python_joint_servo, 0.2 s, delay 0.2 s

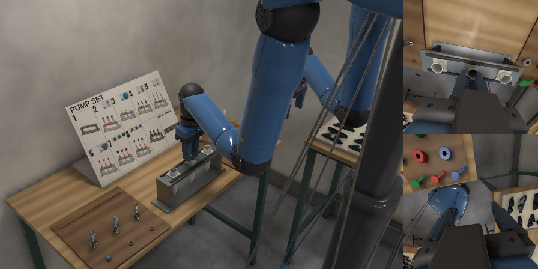R joints 31 -15 122 0 -107 -31, 300 -350 981, 0 0 -100, 0 -100 0, 94. L joints -20 2 98 0 -100 20, 429 87 942, 1 0 -100, 0 -100 0, 23. Torso joints 845. Base. Camera -261 859 1710, 53 -64 -55, -76 -65 2
right.servo_j([0.547, -0.259, 2.122, 0.000, -1.863, -0.547])
right.gripper.move(0.094)
left.servo_j([-0.355, 0.040, 1.703, -0.004, -1.738, 0.351])
left.gripper.move(0.023)
torso.move(0.845)
base.move(0.000, 0.000, 0.000)

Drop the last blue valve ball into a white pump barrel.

left.servo_j([-0.213, -0.025, 1.794, -0.003, -1.765, 0.209])
